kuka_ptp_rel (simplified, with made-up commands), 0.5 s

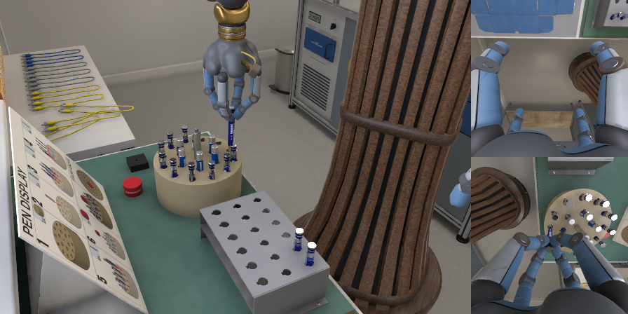R joints 75 83 -91 139 85 -95 143, 461 -307 1017, 0 0 -100, 19 -98 0, 9, tips 0 -14 178, 14 0 177, 0 15 178, -15 0 178. L joints 52 101 -87 98 102 -91 148, 701 293 1149, 0 0 -100, 20 -98 0, 195, tips 0 110 179, 110 0 179, 0 -110 179, -110 0 179. Torso joints 349. Camera 1229 142 1482, -72 -41 -56, -50 87 1

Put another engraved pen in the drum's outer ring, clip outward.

R: PTP_REL {A1 0.55, A2 -3.27, A3 -7.55, A4 -1.72, A5 -7.84, A6 2.85, A7 -1.53}
R: GRIP(0.0)
R: SET_thumb({thumb_x 0.0, thumb_y 2.2, thumb_z -1.3})
R: SET_index({index_x -4.5, index_y -0.1, index_z -2.7})
R: SET_middle({middle_x 0.3, middle_y -3.9, middle_z -1.9})
R: SET_ring({ring_x 3.7, ring_y -0.8, ring_z -2.5})
